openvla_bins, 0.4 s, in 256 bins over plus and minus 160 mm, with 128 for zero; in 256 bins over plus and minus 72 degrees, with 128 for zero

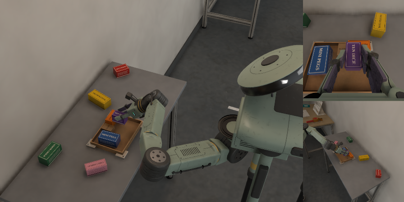R -142 63 1854, -69 28 67, 40 -63 67, 36. Camera 1404, 0 -73 -68

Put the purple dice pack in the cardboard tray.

128 138 139 128 128 128 59
